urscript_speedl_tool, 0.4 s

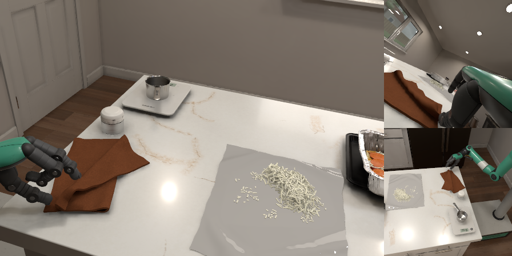R -226 475 518, 69 72 12, 71 -70 13, 40, tips 21 16 153, 21 98 155, 9 54 93. Camera 544, 4 53 85, 100 -7 0

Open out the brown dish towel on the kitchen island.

speedl(in_tool([0.020, 0.077, -0.007, 0.64, -0.04, 0.09]), a=5)
rq_move(172)
set_thumb([0.000, 0.000, 0.000])
set_index([0.000, 0.000, 0.000])
set_middle([0.000, 0.000, 0.000])
